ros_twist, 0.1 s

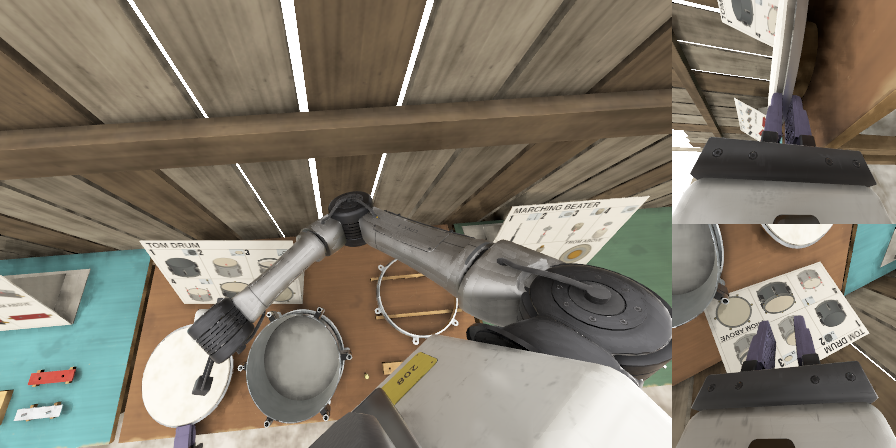R 353 174 305, 31 30 -90, 52 74 42, 26. L 226 486 44, 89 -45 -6, -5 2 -100, 9. Base. Head -37 68. Camera 205 -34 863, 30 -23 -93, -61 -79 0

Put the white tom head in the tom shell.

right_twist: {linear: {x: 0.000, y: 0.000, z: 0.000}, angular: {x: 0.00, y: 0.00, z: 0.00}}
right_gripper: {position: 0.026}
left_twist: {linear: {x: 0.000, y: 0.000, z: 0.080}, angular: {x: 0.00, y: 0.00, z: 0.00}}
left_gripper: {position: 0.000}
cmd_vel: {linear: {x: 0.000, y: 0.000}, angular: {z: 0.00}}
head: {pan: 0.00, tilt: 0.00}
